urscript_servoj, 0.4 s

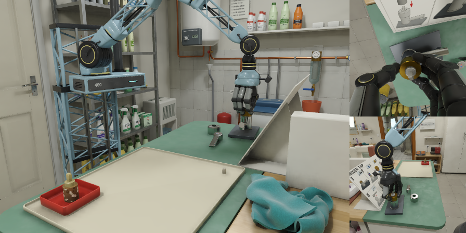R joints -28 49 2 83 -2 48 118, 741 378 968, 0 0 -100, 4 -100 0, 43, tips 0 -28 175, 30 18 176, 0 38 178, -30 20 176. Torso joints 582. Camera 1378 -645 1216, -72 65 -23, 68 74 -2
servoj([-0.4849, 0.8532, 0.0335, 1.4421, -0.0347, 0.8451, 2.0646])
rq_move(183)
set_thumb([0.000, -0.028, 0.175])
set_index([0.030, 0.018, 0.176])
set_middle([0.000, 0.038, 0.178])
set_ring([-0.030, 0.020, 0.176])
set_torso([0.582])

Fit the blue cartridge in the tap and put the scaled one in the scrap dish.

servoj([-0.5583, 0.8547, -0.0901, 1.4403, 0.0919, 0.8492, 2.4592])
rq_move(208)
set_thumb([0.000, -0.003, 0.166])
set_index([0.030, 0.014, 0.174])
set_middle([0.000, 0.017, 0.173])
set_ring([-0.030, 0.014, 0.175])
